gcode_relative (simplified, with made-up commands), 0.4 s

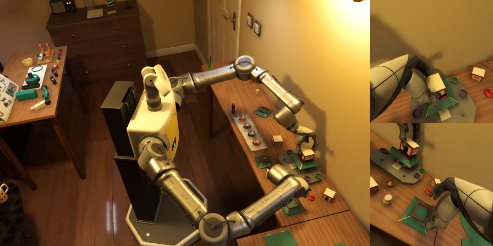R 699 -204 860, 0 0 -100, 92 40 0, 68, tips 12 9 134, 26 93 135, 7 93 136, -11 43 71. L 778 34 897, 14 -34 -93, -93 -37 -1, 47, tips 13 -19 134, 25 -81 135, 7 -81 135, -11 -46 60. Base. Camera 424 -972 1995, -17 71 -68, 98 16 -8

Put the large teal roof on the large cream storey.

T1 G91 G1 X1.0 Y-0.7 Z-37.0 A0.0 B0.0 C0.0 S68.2
T2 G91 G1 X-0.7 Y-0.2 Z-11.3 A-0.4 B-0.2 C0.0 S31.7
